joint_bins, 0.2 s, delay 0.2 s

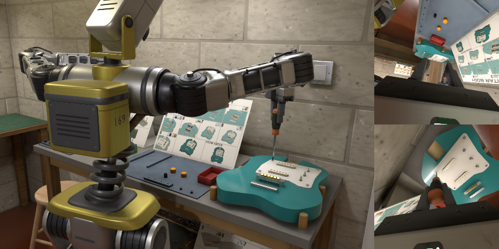R joints 110 54 -111 72 -78 89 65, 513 -390 222, 0 0 -100, -76 -65 0, 29. L joints 105 57 -99 124 -58 48 -33, 359 59 265, 0 -71 -70, 100 0 0, 46. Torso joints 472. Base. Camera -687 -487 503, 90 34 -26, 36 -93 1

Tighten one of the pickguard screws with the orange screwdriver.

132 127 121 129 132 125 212 0 128 128 128 128 128 128 128 108 128 128 128 128
